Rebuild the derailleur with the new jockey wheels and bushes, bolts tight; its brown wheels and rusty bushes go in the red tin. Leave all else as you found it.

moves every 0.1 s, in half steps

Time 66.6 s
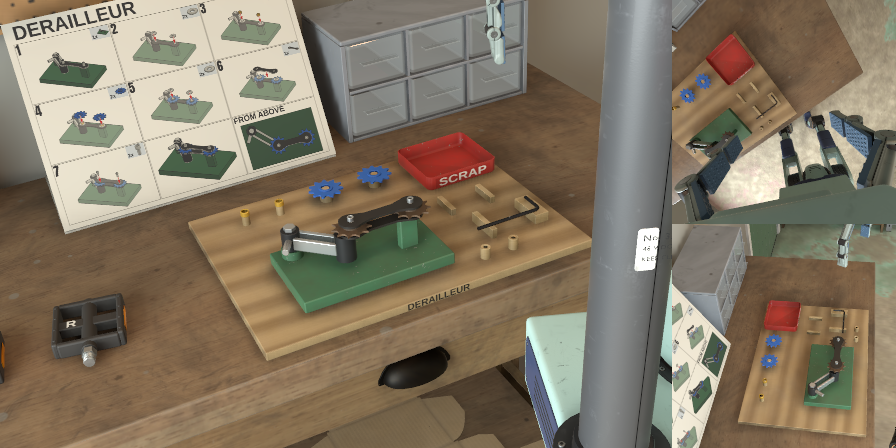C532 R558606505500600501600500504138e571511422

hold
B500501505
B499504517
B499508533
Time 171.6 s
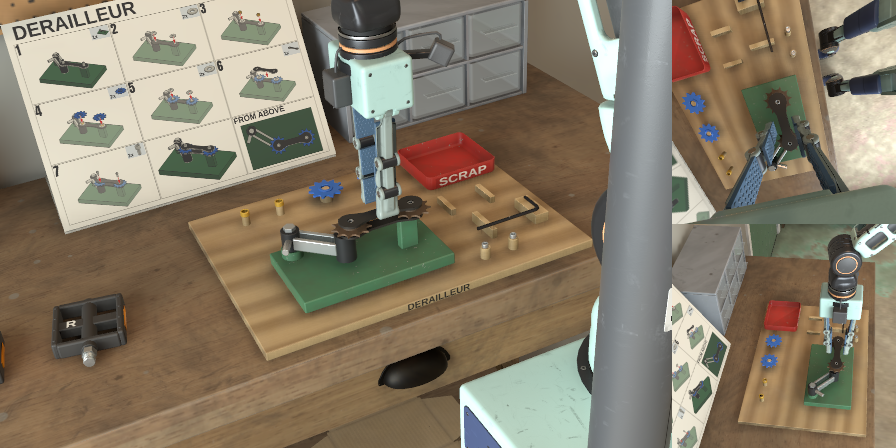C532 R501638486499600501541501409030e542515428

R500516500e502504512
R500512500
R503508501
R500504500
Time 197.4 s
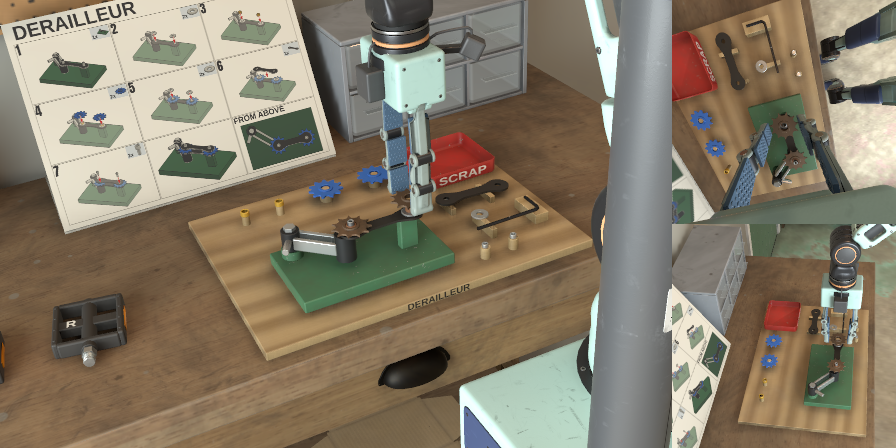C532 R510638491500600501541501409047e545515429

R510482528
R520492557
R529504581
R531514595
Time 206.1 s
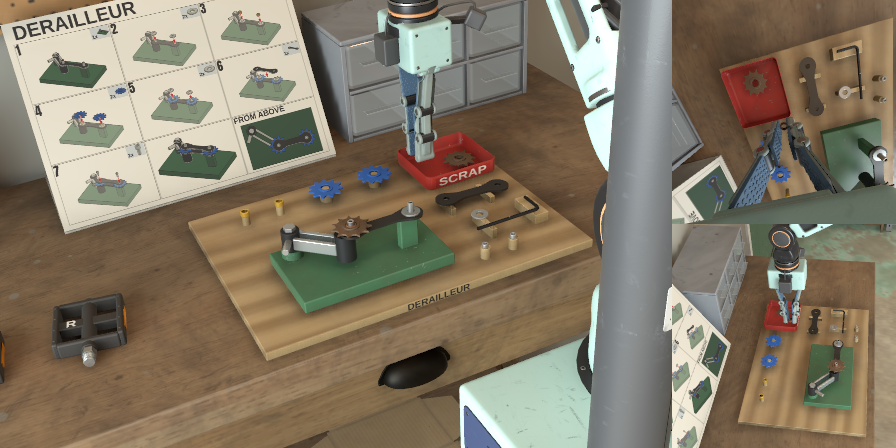C532 R516647534500600499541499409012e540534459

R509522562
R505514538
R500504519
R500500506
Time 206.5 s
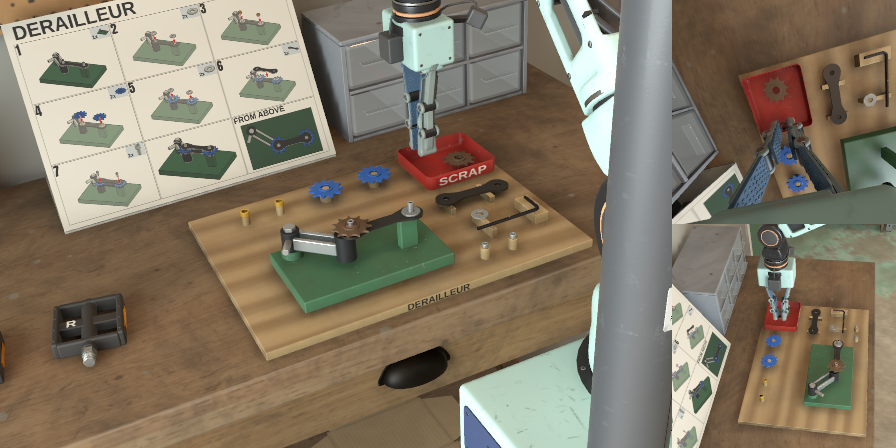C532 R517649542500600501541501409012e540541466

hold
hold
hold
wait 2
R500516500
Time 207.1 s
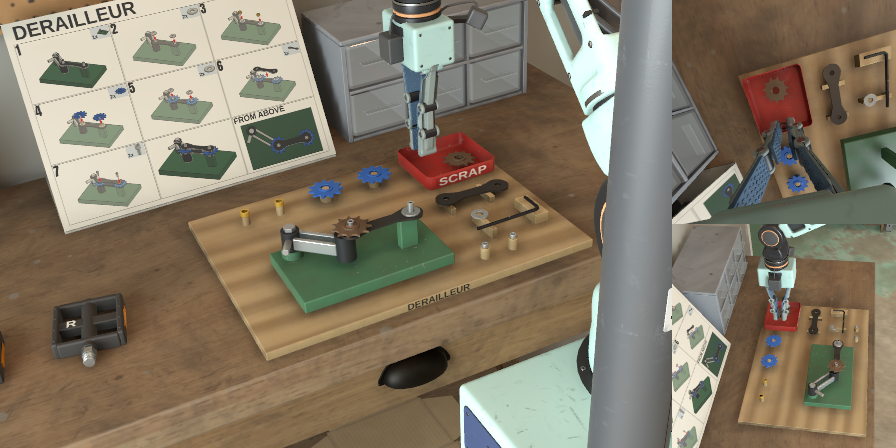C532 R517649542500600501541501409012e540540465

R500530500
R502536499
R500528500
R500518500
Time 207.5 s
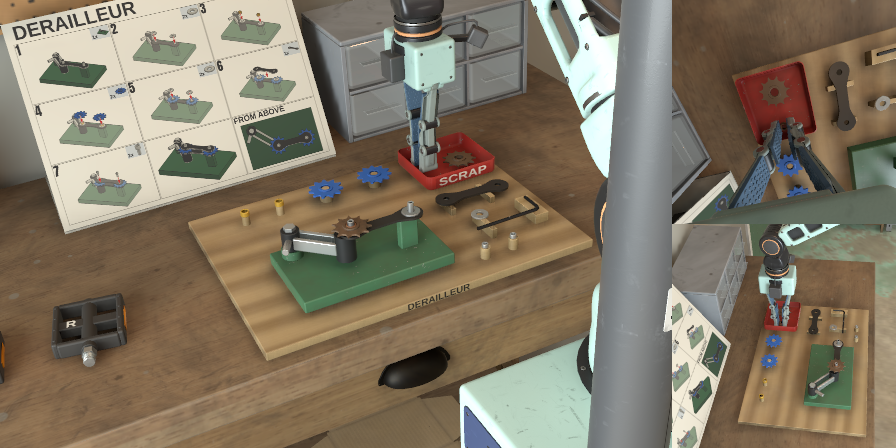C532 R517656542500600501541501409012e539543467

R500512500
hold
hold
hold
R500500500500500500510
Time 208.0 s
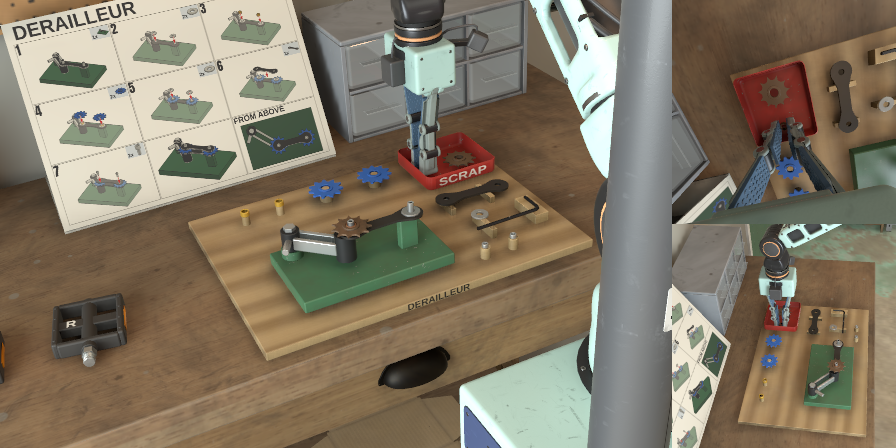C532 R518657542500600501541501409012e539544468

R500500500500500500507
hold
hold
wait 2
R500492500
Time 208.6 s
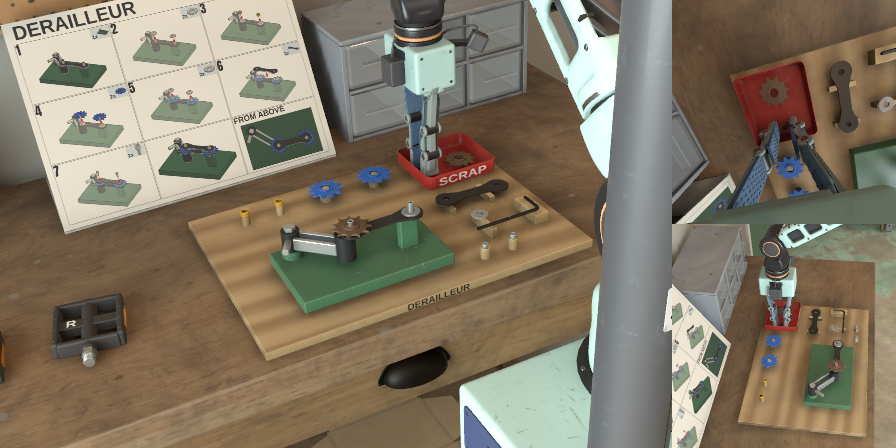C532 R518657542500600501541501409019e539544468

R500484500
R500478500
R497474499
R490472495
